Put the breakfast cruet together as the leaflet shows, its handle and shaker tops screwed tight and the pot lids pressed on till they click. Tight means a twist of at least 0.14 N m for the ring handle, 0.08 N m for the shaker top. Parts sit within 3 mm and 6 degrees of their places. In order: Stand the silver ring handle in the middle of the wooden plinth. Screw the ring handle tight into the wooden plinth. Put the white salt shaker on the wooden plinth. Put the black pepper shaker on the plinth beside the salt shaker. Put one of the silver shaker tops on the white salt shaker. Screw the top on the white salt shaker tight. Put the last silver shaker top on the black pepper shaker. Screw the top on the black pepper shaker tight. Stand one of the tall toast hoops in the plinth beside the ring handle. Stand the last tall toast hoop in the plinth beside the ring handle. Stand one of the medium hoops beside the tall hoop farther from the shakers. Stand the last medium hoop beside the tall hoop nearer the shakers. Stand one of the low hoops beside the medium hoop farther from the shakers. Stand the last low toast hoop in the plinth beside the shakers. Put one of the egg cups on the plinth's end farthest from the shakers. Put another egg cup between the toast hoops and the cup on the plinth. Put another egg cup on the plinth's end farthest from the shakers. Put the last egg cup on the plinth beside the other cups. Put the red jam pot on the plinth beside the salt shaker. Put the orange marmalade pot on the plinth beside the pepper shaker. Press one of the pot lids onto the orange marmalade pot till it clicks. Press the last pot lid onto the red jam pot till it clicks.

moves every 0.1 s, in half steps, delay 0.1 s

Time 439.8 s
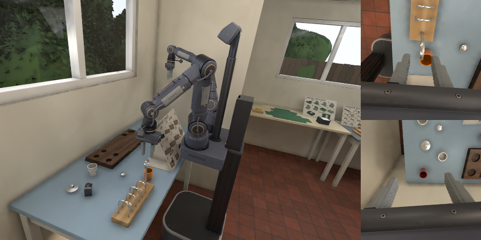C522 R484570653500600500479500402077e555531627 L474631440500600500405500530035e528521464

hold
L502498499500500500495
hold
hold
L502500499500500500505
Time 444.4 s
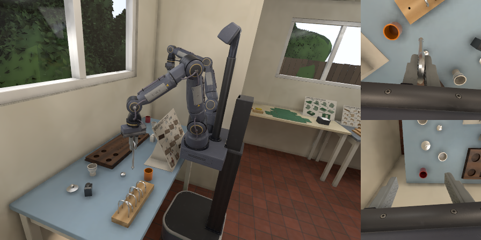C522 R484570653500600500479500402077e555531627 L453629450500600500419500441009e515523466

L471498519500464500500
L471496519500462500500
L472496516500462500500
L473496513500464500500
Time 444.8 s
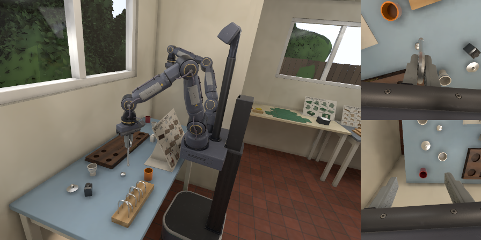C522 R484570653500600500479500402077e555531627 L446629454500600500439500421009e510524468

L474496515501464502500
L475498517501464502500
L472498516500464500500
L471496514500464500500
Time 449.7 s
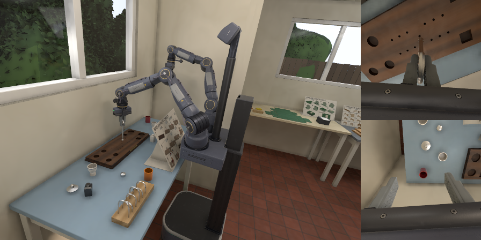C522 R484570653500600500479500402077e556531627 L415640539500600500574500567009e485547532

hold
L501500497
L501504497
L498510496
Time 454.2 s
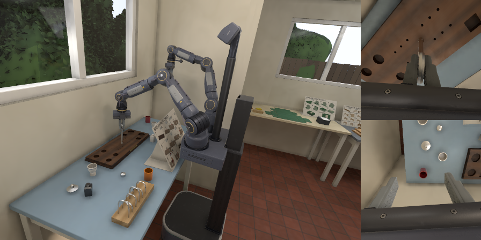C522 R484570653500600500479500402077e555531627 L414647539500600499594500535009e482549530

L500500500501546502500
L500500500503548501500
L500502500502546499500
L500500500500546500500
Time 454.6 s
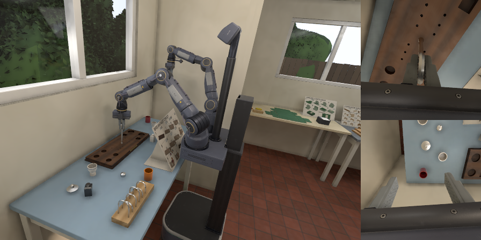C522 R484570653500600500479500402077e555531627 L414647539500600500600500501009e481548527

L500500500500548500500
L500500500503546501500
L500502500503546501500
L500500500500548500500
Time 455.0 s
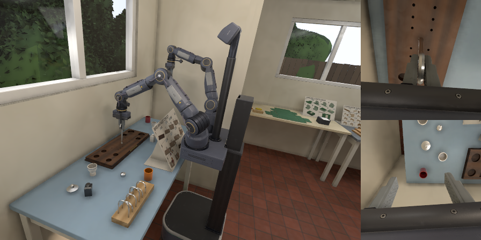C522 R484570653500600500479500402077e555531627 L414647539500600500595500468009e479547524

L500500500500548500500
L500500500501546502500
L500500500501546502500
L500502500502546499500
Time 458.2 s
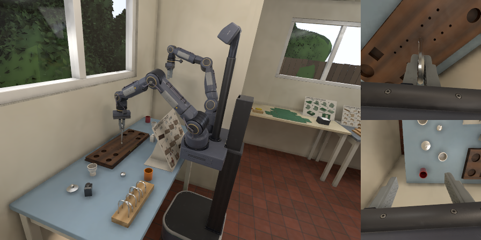C522 R484570653500600500479500402077e555531627 L414647539500600500407500464009e471548503

L502500499500546500500
L502502499500546500500
L502502499502546499500
L502500499502546499500
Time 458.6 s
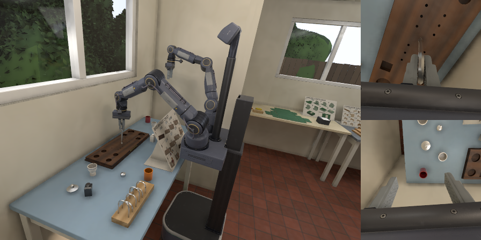C522 R484570653500600500479500402077e555531627 L414647539500600500400500499009e470549501

L502500499500546500500
L502500499500546500500
L502502499500546500500
L502502499500546500500
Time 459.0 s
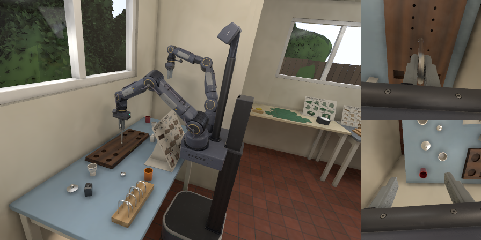C522 R484570653500600500479500402077e555531627 L414647539500600500406500533009e469550498

L502500499500546500500
L502500499502546499500
L502502499502546499500
L502500499500546500500
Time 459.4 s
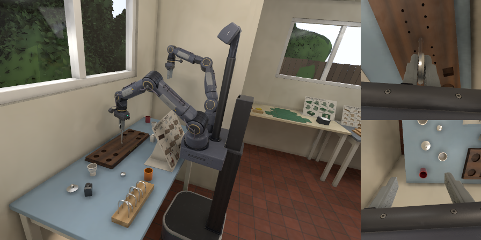C522 R484570653500600500479500402077e555531627 L414647539500600500423500563009e468551496

L502500499500546500500
L502502499500544500500
L502502499500544500500
L502500499500544500500
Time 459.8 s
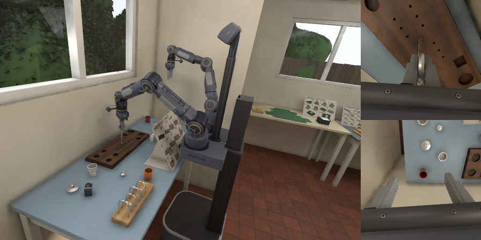C522 R484570653500600500479500402077e555531627 L414647539500600500449500586009e467552494

L502500499500544500500
L502500499500546500500
L502502499500546500500
L502502499500544500500
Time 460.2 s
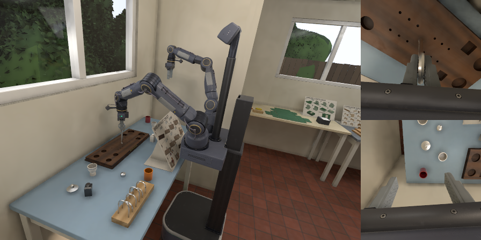C522 R484570653500600500479500402077e555531627 L414647539500600500482500598009e466553492

L502500499500544500500
L502500499500546500500
L502500499500546500500
L502500499500532500500
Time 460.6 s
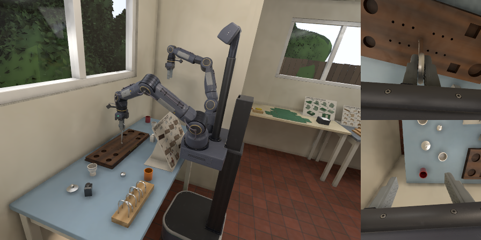C522 R484570653500600500479500402077e555531627 L414647539500600500516500599009e465554490

hold
hold
L502502499500500500540
L502502499500500500540
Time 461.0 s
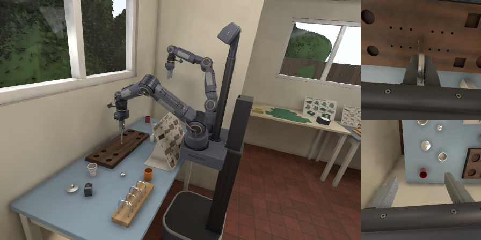C522 R484570653500600500479500402077e555531627 L414647539500600500530500595009e465555489

L502502499500500500540
L502500499500500500540
L501498497500498500536
hold
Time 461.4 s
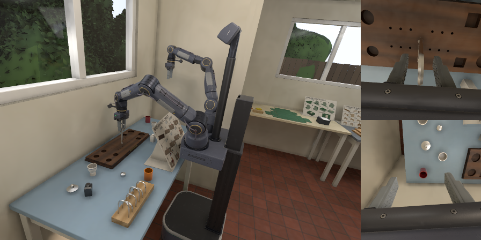C522 R484570653500600500479500402077e555531627 L414647539500600500531500595047e465555489

hold
L502498499
hold
L502498499500482500500
L502498499500454500500
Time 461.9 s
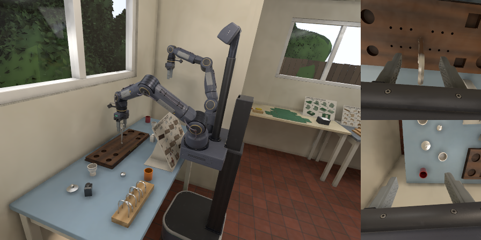C522 R484570653500600500479500402077e556531627 L414647539500600500528500596062e465555489

L502498499500428500500
L502496499500410500500
L502496499500400500500
L502498499500396500500
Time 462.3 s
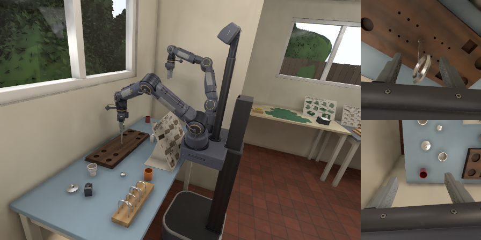C522 R484570653500600500479500402077e556531627 L414647539501600500471500596062e466553492

L504500498498392501500
L504498498498392501500
L502498499500394500500
L502500499500394500500
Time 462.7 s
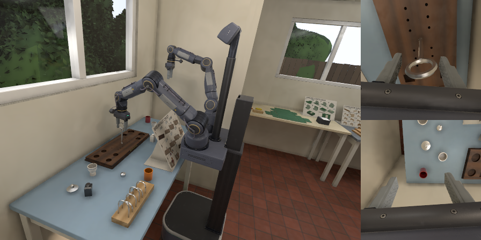C522 R484570653500600500479500402077e556531627 L414647539501600500411501545062e469550497

L502500499500392500500
L502500499500394500500
L501500497500392500500
L502498499500392500500
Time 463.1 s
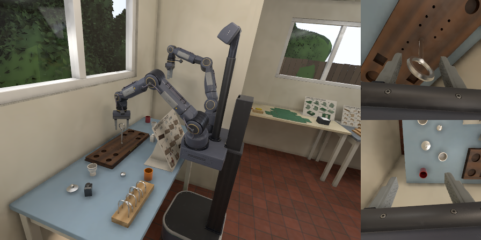C522 R484570653500600500479500402077e556531627 L414647539501600500407501464062e471548502

L502498499500394500500
L502498499500394500500
L501500497500394500500
L501500497500392500500
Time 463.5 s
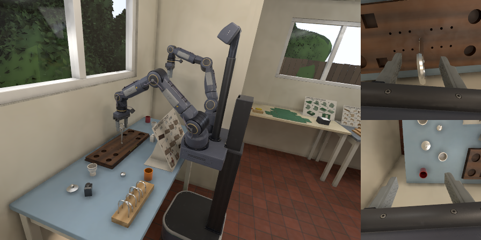C522 R484570653500600500479500402077e556531627 L414647539500600501462501408062e473547508

L502498499500392500500
L500496500500390500500
L499498498500392500500
L501498497500394500500
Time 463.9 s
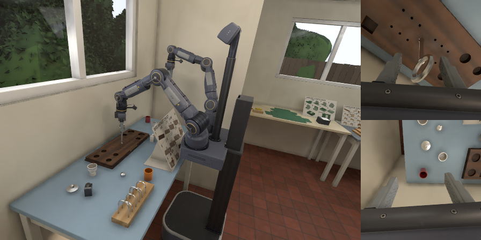C522 R484570653500600500479500402077e556531627 L414647539500600500542500409062e476546515

L504498498500394500500
L504498498500392500500
L501498497500392500500
L499498498500394500500
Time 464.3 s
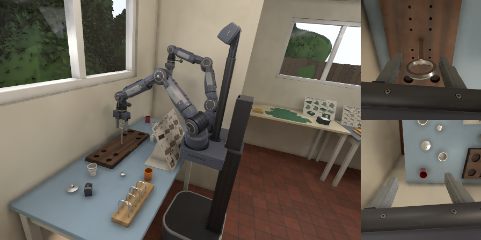C522 R484570653500600500479500402077e556531627 L414647539500600500595500469062e479547521

L502500499500392500500
L502500499500394500500
L503500497500396500500
L502498499498394501500e512518540
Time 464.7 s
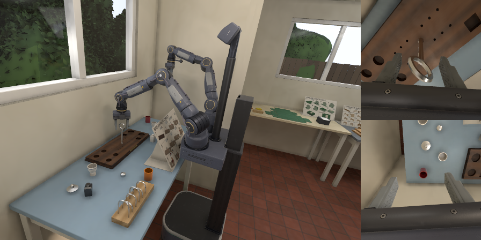C522 R484570653500600500479500402077e556531627 L414647539500600500588500547062e481549529

L502500499498406501500
L502498499500428500500
L501498497500450500500
L501500497500466500500
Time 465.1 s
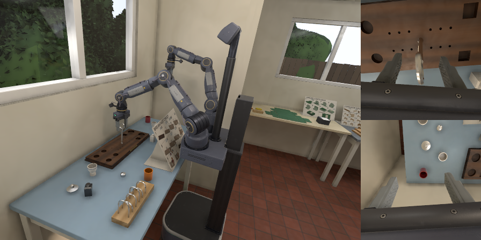C522 R484570653500600500479500402077e556531627 L414647539500600500543500590062e483552535

L501502497500480500500
hold
hold
L501496497501500502471
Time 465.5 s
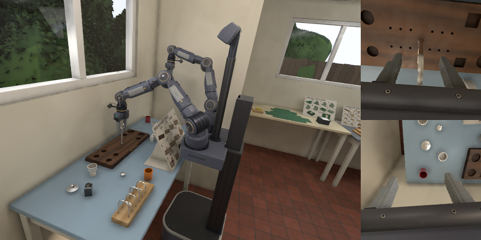C522 R484570653500600500479500402077e556531627 L414648539500600499531501595062e483553537

L500494496501500502460
L501496497500500500460
L501498497500500500460
L501500497500500500460
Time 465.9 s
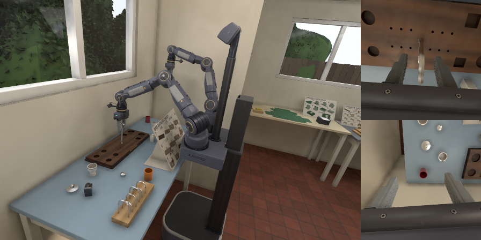C522 R484570653500600500479500402077e556531627 L414647539500600499531501595036e484552536

L501498497500500500471
hold
hold
hold
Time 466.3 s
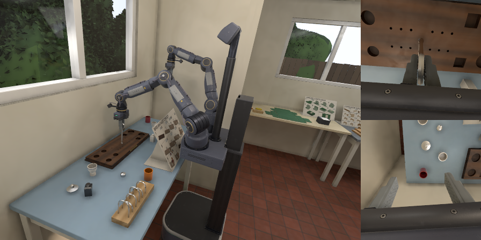C522 R484570654500600500479500402077e556531627 L414647539500600500531500595009e484552536

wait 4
L503500497500512500500
L503502497500530500500
L501502497500542500500
L501504497500544500500
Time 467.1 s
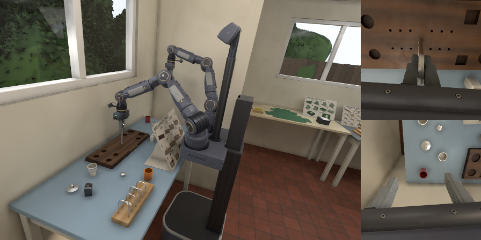C522 R484570654500600500479500402077e556531627 L414647539500600500541500591009e483552535

L503504497500546500500
L503504497500546500500
L500504496500546500500
L500502496500546500500
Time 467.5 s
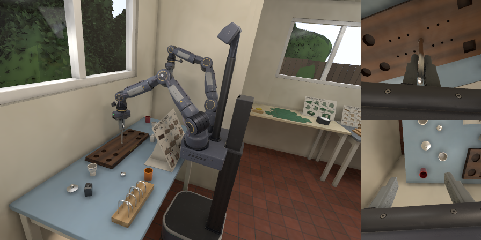C522 R484570654500600500479500402077e556531627 L414647539500600500569500572009e482550532

L500502496500546500500
L500504496500546500500
L500502496500546500500
L500502496500546500500
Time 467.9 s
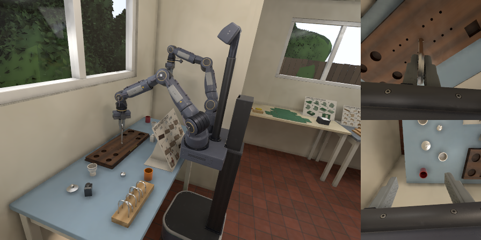C522 R484570654499600500479500402077e556531627 L414647539500600500590500544009e481549529

L500502496500548500500
L500504496500546500500
L500504496500546500500
L500502496500546500500
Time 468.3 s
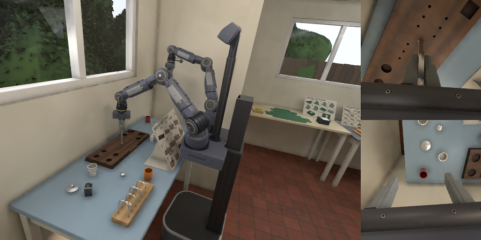C522 R484570654499600500479500402077e556531627 L414647539500600500599500511009e480548526

L500502494500546500500
L500502494500548500500
L498502494500546500500
L498502494501544502500
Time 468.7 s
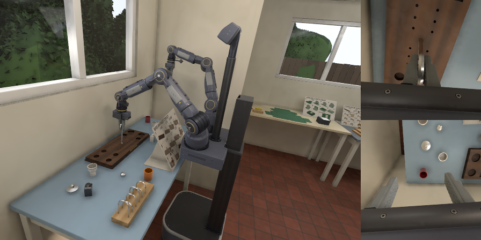C522 R484570654500600500479500402077e555531627 L414647539500600500597500476009e479547523

L498502494501546502500
L498502494499548503500
L498504494499546503500
L498502494500546500500
